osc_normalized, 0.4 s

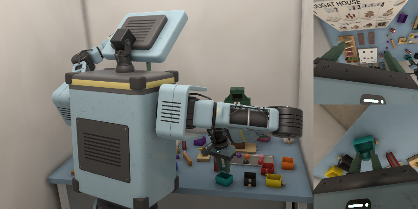R 281 -259 65, 17 -3 -98, 17 99 0, 26. L 480 297 414, 0 0 -100, 0 -100 0, 110. Base. Camera -937 -794 765, 78 55 -28, 55 -83 -8

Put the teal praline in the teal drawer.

[-0.018, 0.000, -0.010, -0.003, -0.016, -0.006, 0.57, 0.000, 0.000, 0.000, 0.000, 0.000, 0.000, -1.00, 0.000, 0.000, 0.000]
